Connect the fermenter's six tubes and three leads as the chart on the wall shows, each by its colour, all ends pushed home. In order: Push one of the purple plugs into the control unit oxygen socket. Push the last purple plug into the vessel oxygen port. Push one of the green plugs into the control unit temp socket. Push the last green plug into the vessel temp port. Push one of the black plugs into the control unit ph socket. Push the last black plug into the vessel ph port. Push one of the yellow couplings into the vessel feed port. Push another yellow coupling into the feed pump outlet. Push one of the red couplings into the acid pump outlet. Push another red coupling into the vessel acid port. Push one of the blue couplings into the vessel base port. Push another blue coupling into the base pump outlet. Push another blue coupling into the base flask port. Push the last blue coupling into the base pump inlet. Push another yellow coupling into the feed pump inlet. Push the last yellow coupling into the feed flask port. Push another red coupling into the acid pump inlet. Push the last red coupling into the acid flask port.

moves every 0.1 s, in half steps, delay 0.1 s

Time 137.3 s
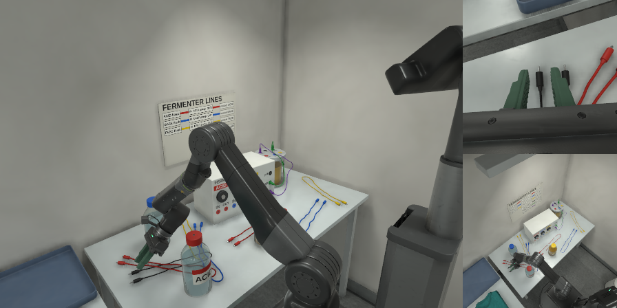C519 R415675459438571466452500588027e489555443

hold
R503498500
hold
R501504498
R500514497
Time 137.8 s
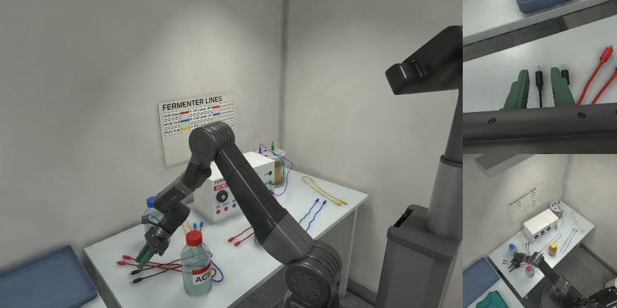C519 R415675459438571466452500588027e489555443

R498526496500498500500
R497532495
R495538493
R497540492
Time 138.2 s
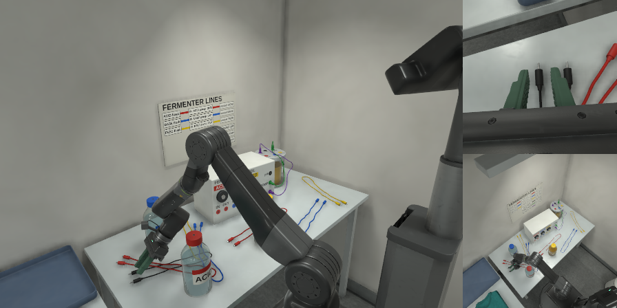C519 R414683458438571466452500587027e485560445

R497534495500498500500
R497524497
R497516497
R495510496
